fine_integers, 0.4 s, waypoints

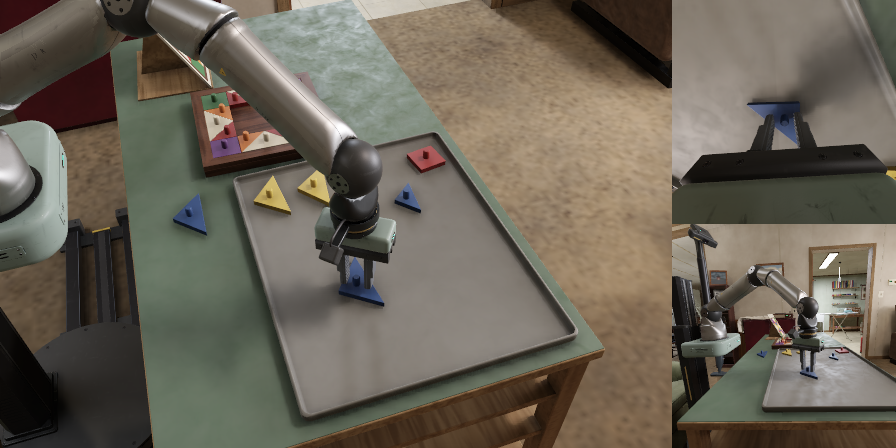R 582 -332 32, 0 0 -100, -82 57 0, 28. Base. Camera 394 -947 800, 18 68 -71, 95 -30 -5
58211,-33199,3239,14550,-27834,-35,2788,0,0,0

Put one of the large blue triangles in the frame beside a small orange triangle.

58211,-33199,3039,14557,-27832,-14,0,-8,45,0
